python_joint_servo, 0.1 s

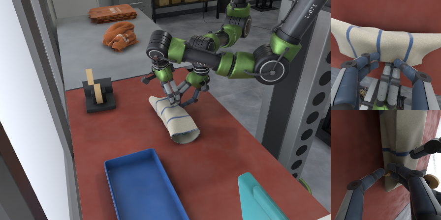R joints -35 -14 114 1 -103 35, 397 -54 39, 60 0 -80, 80 2 60, 8, tips 0 -12 144, 12 11 146, -12 17 146. L joints -30 14 91 30 -98 130, 440 -38 80, -21 20 -96, -1 -98 -20, 32, tips 0 26 146, 12 -23 146, -12 -23 146. Torso joints 649. Base. Camera 752 764 635, -27 -77 -57, -93 36 -4
right.servo_j([-0.616, -0.239, 1.982, 0.020, -1.792, 0.607])
right.gripper.move(0.008)
right.move_thumb(0.000, -0.012, 0.144)
right.move_index(0.012, 0.011, 0.146)
right.move_middle(-0.012, 0.017, 0.146)
left.servo_j([-0.521, 0.248, 1.582, 0.525, -1.702, 2.277])
left.gripper.move(0.032)
left.move_thumb(0.000, 0.026, 0.146)
left.move_index(0.012, -0.023, 0.146)
left.move_middle(-0.012, -0.023, 0.146)
torso.move(0.649)
base.move(0.000, 0.000, 0.000)

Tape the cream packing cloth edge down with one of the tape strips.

right.servo_j([-0.591, -0.217, 1.946, 0.048, -1.803, 0.614])
right.gripper.move(0.002)
right.move_thumb(0.000, -0.009, 0.143)
right.move_index(0.012, 0.009, 0.145)
right.move_middle(-0.012, 0.011, 0.145)
left.servo_j([-0.523, 0.246, 1.578, 0.518, -1.701, 2.275])
left.gripper.move(0.031)
left.move_thumb(0.000, 0.025, 0.146)
